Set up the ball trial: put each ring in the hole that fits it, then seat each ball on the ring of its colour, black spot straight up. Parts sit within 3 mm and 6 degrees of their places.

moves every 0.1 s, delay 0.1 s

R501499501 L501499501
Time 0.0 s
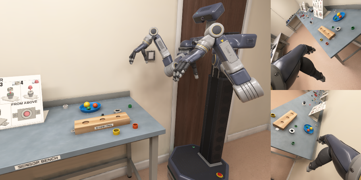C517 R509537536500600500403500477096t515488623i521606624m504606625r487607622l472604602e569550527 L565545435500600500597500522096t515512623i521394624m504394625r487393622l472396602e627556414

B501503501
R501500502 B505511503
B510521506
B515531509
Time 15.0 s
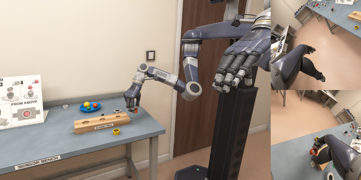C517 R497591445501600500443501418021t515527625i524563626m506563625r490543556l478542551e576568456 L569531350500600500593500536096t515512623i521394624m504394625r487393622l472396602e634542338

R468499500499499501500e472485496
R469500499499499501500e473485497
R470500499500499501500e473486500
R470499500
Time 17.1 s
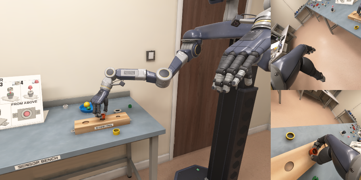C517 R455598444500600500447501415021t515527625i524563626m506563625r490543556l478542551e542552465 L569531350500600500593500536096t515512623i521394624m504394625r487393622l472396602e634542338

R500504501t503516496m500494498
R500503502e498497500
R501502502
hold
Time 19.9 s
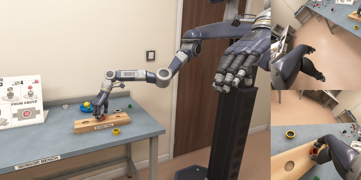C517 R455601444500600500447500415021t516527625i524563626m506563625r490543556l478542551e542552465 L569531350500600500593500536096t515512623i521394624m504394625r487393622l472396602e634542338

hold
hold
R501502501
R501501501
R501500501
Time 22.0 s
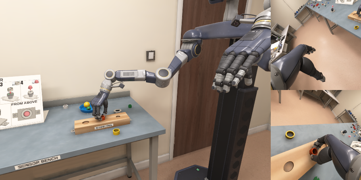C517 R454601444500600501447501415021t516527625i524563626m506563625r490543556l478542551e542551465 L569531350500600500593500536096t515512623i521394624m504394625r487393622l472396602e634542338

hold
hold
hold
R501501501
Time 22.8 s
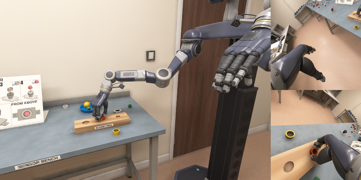C517 R454601444500600501447501415021t516526625i524563625m506563625r490543556l478542551e542551465 L569531350500600500593500536096t515512623i521394624m504394625r487393622l472396602e634542338

hold
hold
R500501501
R500502501
hold
R501503501
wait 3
Rt500509498i499496499m500497499
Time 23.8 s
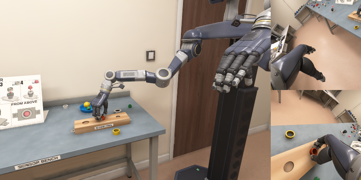C517 R454601444500600501447501415022t516526625i524563626m506563626r490543556l478542551e542551466 L569531350500600500593500536096t515512623i521394624m504394625r487393622l472396602e634542338

Rt500499500i500499500m500499500
Rt500498500i500502500m500502500
Rt500498500i500503500m500503500
Rt500497500i500505500m500505500
Rt500493500i500510500m500509500r500499502l500499501
Rt500489500i500513500m500512500r500497503l501497503
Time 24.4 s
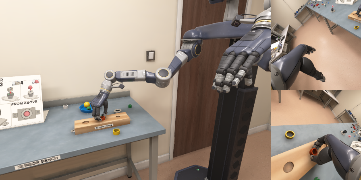C517 R454601443500600500447500415028t516524625i524567625m506566625r490543556l478542551e542551466 L569531350500600500593500536096t515512623i521394624m504394625r487393622l472396602e634542338

Ri499512500m500511500r500498506l500499504
Rt499492500i499509500m500508500r500499504l500499503
Rm500505500r500500503l500501504
Ri500503500r500500502
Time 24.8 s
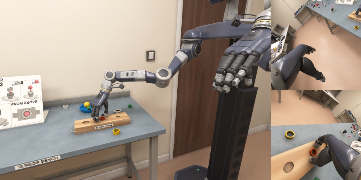C517 R454602443500600500447500415049t515514624i523579625m506578625r490540561l478540555e542551465 L569531350500600500593500536096t515512623i521394624m504394625r487393622l472396602e634542338

Rt500503500i500501500m500501500r500500504l501499504
Rt500509499i500497500m500497500r500500503l501499502
Rt501515498i500494500m500494499r500501498l501500498
Rt501516498i500492500m500493499r500500497
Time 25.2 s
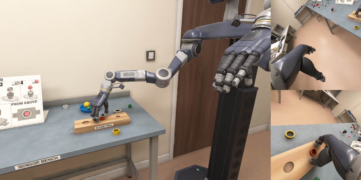C517 R454602443500600500447500415046t515518624i523580625m506578625r490540565l479539559e542551466 L569531350500600500593500536096t515512623i521394624m504394625r487393622l472396602e634542338

R501501502t501511498i500492499m500494499r500500497
R502498501t499492501i500498500m500502501r500500502l500499503
R501494500t499489501r500501503l500499503
R501494500t499488501r500501503l500500502
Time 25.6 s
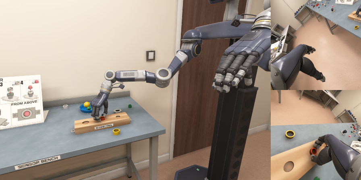C517 R454601444500600500447500415036t515522624i523574625m506574625r490540563l479539558e542551465 L568531350500600500593500536096t515512623i521394624m504394625r487393622l472396602e634542338

Rt500497500r500500502l500500501
Rt500501500
R501499502t500503500
R501497501
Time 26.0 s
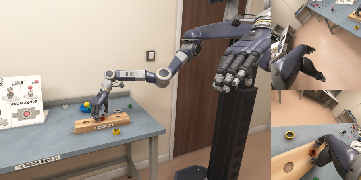C517 R454600443500600500447501415044t515516624i523575625m506576625r490540566l479539560e542551465 L569531350500600500593500536096t515512623i521394624m504394625r487393622l472396602e634542338

R500495501t500501500
R501490501
R501485502
R503481504
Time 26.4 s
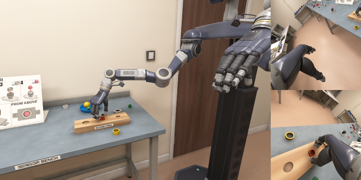C517 R454597443500600500447501415043t515518624i523575625m506576625r490540566l479539560e542550464 L568531350500600500593500536096t515512623i521394624m504394625r487393622l472396602e634542338

R505481508
R509487516499501500500
R513494525499503500500
R516499529500503500500
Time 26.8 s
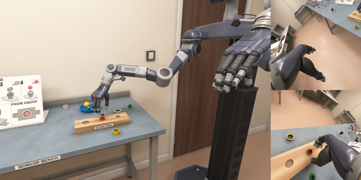C517 R456591447500600500446500416043t515518624i523575625m506576625r490540566l479539560e543551463 L569531350500600500593500536096t515512623i521394624m504394625r487393622l472396602e634542338

R517501531500503500500
R517501531500504499500e509510500
R517501531500504499500e508508500
R517501531500503500500
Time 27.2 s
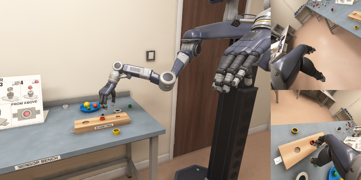C517 R465590461500600500441499419043t515518624i523575625m506576625r490540566l479539560e549557463 L569531350500600500593500536096t515512623i521394624m504394625r487393622l472396602e634542338

R518502531501503500500
R518502531500503499500
R517501531500503499500
R516502532500504499500
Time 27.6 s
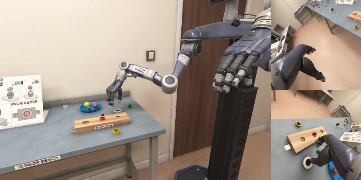C517 R473591474500600500437499422043t515518624i523575625m506576625r490540566l479539560e552563465 L569531350500600500593500536096t515512623i521394624m504394625r487393622l472396602e634542338

R516503531500504499500e502506505
R516502530500503500500
R517502531500503500500
R516502532500504500500
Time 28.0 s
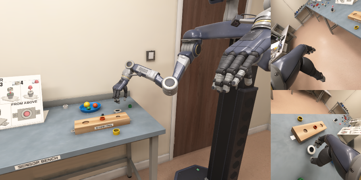C517 R480592487499600500433499426043t515518624i523575625m506576625r490540566l479539560e553566468 L569531350500600500593500536096t515512623i521394624m504394625r487393622l472396602e634542338

R516502531500504499500
R516502531500503499500
R516503531500503500500e497504508
R513507525500503500500
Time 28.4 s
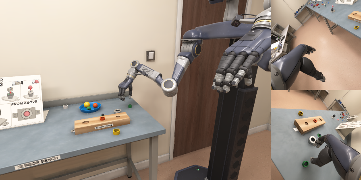C517 R488593501500600500429500430043t515518624i523575625m506576625r490540566l479539560e553569472 L569531350500600500593500536096t515512623i521394624m504394625r487393622l472396602e634542338

R509512516
R505515509
R502516503
R501513500
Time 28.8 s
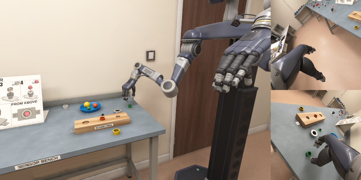C517 R491598507500600500427500431043t515518624i523575625m506576625r490540566l479539560e555571474 L569531350500600500593500536096t515512623i521394624m504394625r487393622l472396602e634542338

R500508500
R501504501
hold
hold
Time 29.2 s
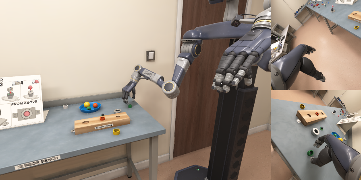C517 R491602507500600500427500431043t515518624i523575625m506576625r490540566l479539560e556572475 L568531350500600500593500536096t515512623i521394624m504394625r487393622l472396602e634542338

R500501501
R500503501
R501507501
R502510501
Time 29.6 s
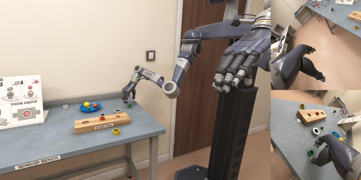C517 R491603507500600500427500431043t515518624i523575625m506576625r490540566l479539560e557573475 L568531350500600500593500536096t515512623i521394624m504394625r487393622l472396602e634542338

R502512501
R501512501
R500508501
R501505501
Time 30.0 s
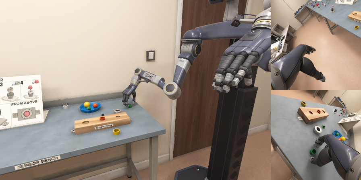C517 R491608507500600500427500431043t515518624i523575625m506576625r490540566l479539560e559574475 L569531350500600500593500536096t515512623i521394624m504394625r487393622l472396602e634542338

hold
hold
hold
Rt500505500i500495500m500495500
hold
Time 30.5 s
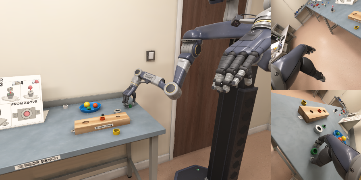C517 R492609507500600500427500431042t515518624i523575625m506576625r490540566l479539560e560575476 L569531350500600500593500536096t515512623i521394624m504394625r487393622l472396602e634542338

Ri500495500m500495500
Rt500504500i500495500m500495500
Ri500495500m500495500
Rt500504500i500495500m500495500
